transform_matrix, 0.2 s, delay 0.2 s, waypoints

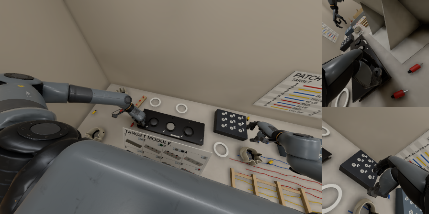R 451 -399 177, 0 1 -100, 100 2 0, 52, tips 17 12 124, 27 81 124, 6 81 125, -13 40 67. L 375 252 61, -1 1 -100, 7 100 1, 15, tips 17 -24 123, 25 -68 125, 6 -45 66, -13 -42 58. Base. Head 17 57. Camera 117 21 756, 52 16 -84, 29 -96 0
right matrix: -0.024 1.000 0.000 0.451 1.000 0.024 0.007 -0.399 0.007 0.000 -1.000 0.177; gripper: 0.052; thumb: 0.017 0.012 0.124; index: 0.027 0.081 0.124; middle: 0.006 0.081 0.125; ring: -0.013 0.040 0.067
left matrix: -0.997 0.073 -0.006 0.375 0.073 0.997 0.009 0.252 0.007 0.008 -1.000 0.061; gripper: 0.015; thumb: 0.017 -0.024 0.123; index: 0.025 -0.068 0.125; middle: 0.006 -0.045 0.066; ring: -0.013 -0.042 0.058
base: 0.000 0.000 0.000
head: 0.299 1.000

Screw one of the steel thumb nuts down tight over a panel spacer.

right matrix: -0.024 1.000 0.000 0.451 1.000 0.024 0.006 -0.399 0.006 0.000 -1.000 0.177; thumb: 0.017 0.013 0.124; ring: -0.013 0.040 0.068
left matrix: -0.857 0.515 -0.001 0.375 0.515 0.857 0.008 0.252 0.005 0.007 -1.000 0.061; gripper: 0.001; thumb: 0.017 -0.032 0.122; index: 0.024 -0.061 0.123; middle: 0.006 -0.045 0.065
base: 0.000 0.000 0.001
head: 0.289 0.997
